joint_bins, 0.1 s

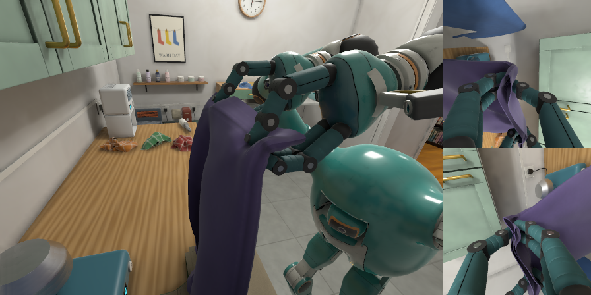R joints 162 43 -78 83 61 -98 -96, 582 -18 1355, 94 -17 -30, -26 20 -94, 0, tips 0 -11 146, 12 3 147, -12 3 146. L joints 148 65 -63 94 -114 79 45, 609 101 1358, 94 -17 -30, 26 -21 94, 0, tips 0 -6 141, 12 -22 146, -12 -21 145. Torso joints 372. Base. Camera 728 252 1433, -42 -79 -44, -89 45 3

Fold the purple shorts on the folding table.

125 127 133 121 121 130 122 0 128 128 128 128 128 128 128 128 128 129 124 127 120 125 125 124 0 128 128 128 128 128 128 128 128 128 128 128 128 128
